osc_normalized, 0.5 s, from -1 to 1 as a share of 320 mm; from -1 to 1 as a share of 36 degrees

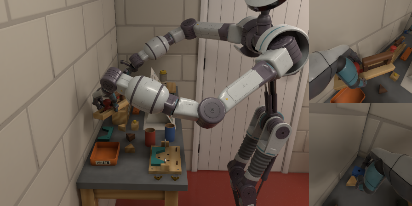R 800 -620 94, 30 -3 -95, 2 -100 4, 12, tips 24 35 133, 26 80 135, 9 54 80. L 850 154 224, -23 -33 -92, -86 51 3, 52, tips 21 -19 153, 29 -91 155, 6 -91 155. Base. Camera 692 1512 815, -5 -92 -39, -100 5 0

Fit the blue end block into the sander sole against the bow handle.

[-0.037, 0.376, 0.195, -0.008, 0.001, 0.261, 1.00, 0.000, 0.000, 0.000, 0.000, 0.000, 0.000, 0.000, 0.006, -0.001, -0.002, -0.005, 0.006, 0.000, 0.000, 0.000, 0.38, 0.000, 0.000, 0.000, 0.000, 0.000, 0.000, 0.000, 0.000, 0.000, 0.000, 0.000, 0.000]
